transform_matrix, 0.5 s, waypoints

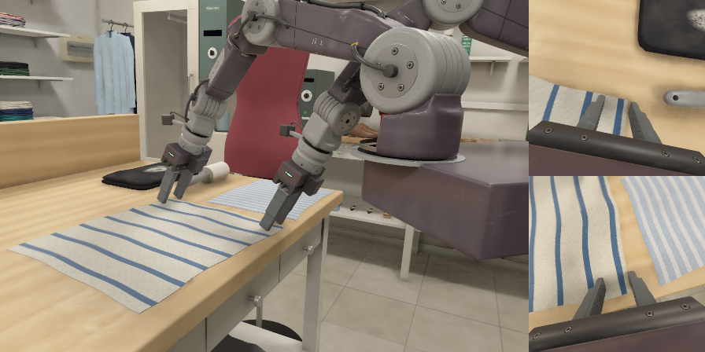R 359 266 877, 34 31 -89, 65 -76 -2, 42. L 587 456 878, 34 30 -89, 64 -77 -2, 43. Camera -385 535 1154, 93 -31 -22, -31 -95 4
right matrix: 0.684 0.646 0.338 0.359 0.565 -0.763 0.314 0.266 0.461 -0.024 -0.887 0.877; gripper: 0.042
left matrix: 0.690 0.637 0.343 0.587 0.560 -0.771 0.303 0.456 0.458 -0.017 -0.889 0.878; gripper: 0.043

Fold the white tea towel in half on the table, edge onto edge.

right matrix: 0.685 0.639 0.351 0.353 0.560 -0.769 0.308 0.274 0.467 -0.014 -0.884 0.874; gripper: 0.021
left matrix: 0.682 0.643 0.348 0.580 0.564 -0.765 0.309 0.465 0.465 -0.015 -0.885 0.877; gripper: 0.021
